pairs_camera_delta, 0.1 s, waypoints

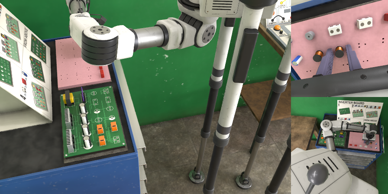R -240 -185 1264, 2 72 70, 23 67 -70, 29. Base. Camera 1732, -2 -72 -70

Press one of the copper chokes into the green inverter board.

position x=+0 y=+0 z=+0 rotation rx=-0.2 ry=+0.1 rz=-0.1 grip=-29 | base forward=+0 left=+0 turn_left=+0.0
